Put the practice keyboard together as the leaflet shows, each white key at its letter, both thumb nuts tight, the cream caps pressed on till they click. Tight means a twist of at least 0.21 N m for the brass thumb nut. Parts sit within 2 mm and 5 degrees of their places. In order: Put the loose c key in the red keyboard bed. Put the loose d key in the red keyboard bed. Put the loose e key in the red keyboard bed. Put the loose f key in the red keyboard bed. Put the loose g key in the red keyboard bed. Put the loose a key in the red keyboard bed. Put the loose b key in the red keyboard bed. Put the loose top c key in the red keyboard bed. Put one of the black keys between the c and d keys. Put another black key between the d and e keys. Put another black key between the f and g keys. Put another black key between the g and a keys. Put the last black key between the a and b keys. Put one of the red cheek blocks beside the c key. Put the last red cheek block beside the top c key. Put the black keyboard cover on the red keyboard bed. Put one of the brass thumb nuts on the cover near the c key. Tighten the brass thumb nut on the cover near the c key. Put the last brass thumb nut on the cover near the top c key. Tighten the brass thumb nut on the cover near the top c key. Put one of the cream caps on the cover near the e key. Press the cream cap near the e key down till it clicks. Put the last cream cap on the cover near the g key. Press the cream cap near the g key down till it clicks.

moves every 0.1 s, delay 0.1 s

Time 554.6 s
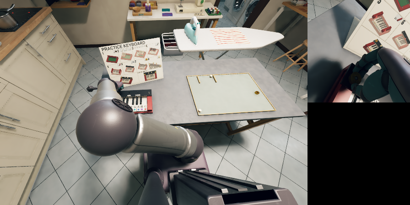C559 R435647357500600498497502600017t512530624i523563625m506561624r489543556l478542551e477546267 E496560

R497500499501555500500
R497500500501556500500
R497501500500556499500t514525491i499491497m499492497
R498501500500556499500t516524491
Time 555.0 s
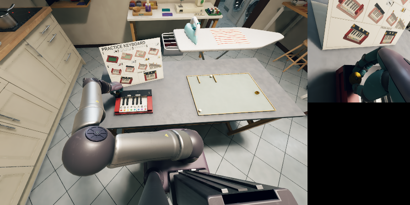C559 R435647357499600499561501579017t509531623i524563625m506563625r489543556l478542551e460565260 E496560

R499501500499556499500t517523491m499490496
R499500500500550500500t518522492
R499500501500542500500i497489496m500492496
R500500501500529500500
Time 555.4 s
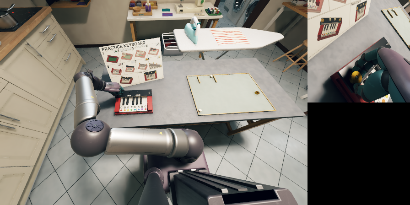C559 R435647356500600499592501539014t512534623i525565625m505561624r489543556l478542551e455574268 E496560

R501500502499517500500t510522492i497486496m500490496
Rt509525490i497484495m500487495
Rt510527489i497483495m500486495
R501500501i497484495
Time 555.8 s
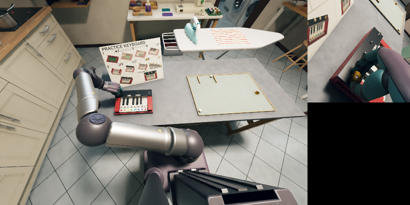C559 R435647356500600499598501521018t516531624i524565625m505563625r489543555l478542551e454578274 E496560

hold
R501500501500502500500t510526490i497485495m500488495
R501500501500506500500t510525491
R501500501501511500500t510524491i497486496
R501500501501517500500t510523491m500489495
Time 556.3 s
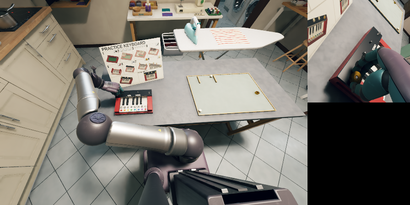C559 R435647356500600498598500518018t516531624i524565625m505563625r489543555l478542551e454578275 E496560

R501500500500521500500i497487496
R501500500500521501500t512523492i498488496
R501500500500518501500t512522492
hold
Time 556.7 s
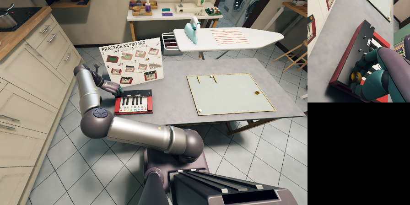C559 R435647356500600499600500498019t514530624i524564625m505563625r489543555l478542551e453580280 E496560

R501500501500506500500
Rt506521493
Rt502522492i497487496m501488495
Rt502523491i497486495
